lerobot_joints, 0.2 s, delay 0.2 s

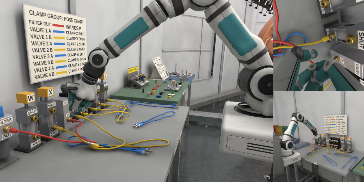R joints -18 31 96 -11 25 91, 715 190 129, 48 7 -88, 40 -91 15, 23, tips 0 -16 147, -20 7 93, 16 21 147, -9 13 147, 12 4 124. Torso joints 670. Base. Camera 159 806 393, 40 -89 -22, -91 -41 1
{"j1.pos": -17.8, "j2.pos": 30.6, "j3.pos": 96.2, "j4.pos": -11.1, "j5.pos": 25.1, "j6.pos": 91.0, "grip.pos": 15, "thumb_x.pos": 0.0, "thumb_y.pos": -16.2, "thumb_z.pos": 146.8, "index_x.pos": -20.0, "index_y.pos": 6.8, "index_z.pos": 93.0, "middle_x.pos": 15.7, "middle_y.pos": 21.2, "middle_z.pos": 146.7, "ring_x.pos": -9.0, "ring_y.pos": 13.3, "ring_z.pos": 146.6, "little_x.pos": 12.5, "little_y.pos": 3.7, "little_z.pos": 124.3, "t1.pos": 670.4, "forward.pos": 0.0, "left.pos": 0.0, "turn_left.pos": 0.0}

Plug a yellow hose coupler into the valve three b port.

{"j1.pos": -16.8, "j2.pos": 21.7, "j3.pos": 107.6, "j4.pos": -7.9, "j5.pos": 25.0, "j6.pos": 86.5, "grip.pos": 15, "thumb_x.pos": 0.0, "thumb_y.pos": -16.0, "thumb_z.pos": 146.7, "index_x.pos": -20.0, "index_y.pos": 6.7, "index_z.pos": 93.9, "middle_x.pos": 15.3, "middle_y.pos": 20.9, "middle_z.pos": 146.6, "ring_x.pos": -9.2, "ring_y.pos": 13.3, "ring_z.pos": 146.6, "little_x.pos": 12.7, "little_y.pos": 3.6, "little_z.pos": 124.0, "t1.pos": 670.4, "forward.pos": 0.1, "left.pos": -0.1, "turn_left.pos": 0.0}
